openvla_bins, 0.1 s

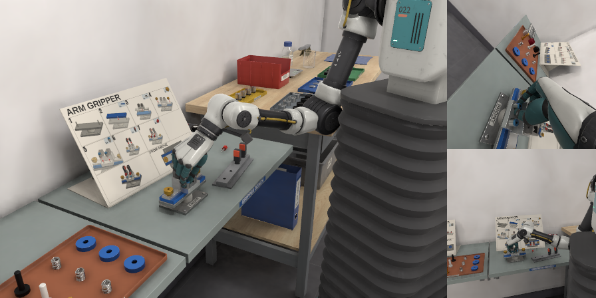R -100 89 1059, -26 80 54, -59 31 -75, 2, tips 15 34 125, 16 58 125, 7 44 67, -10 42 59, -21 41 54. Base. Camera 591, -1 -91 -41

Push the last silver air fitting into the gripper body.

128 128 128 128 128 128 0 128 127 128 128 128 128 128 128 129 128 127 129 128 128 128 128 128 128
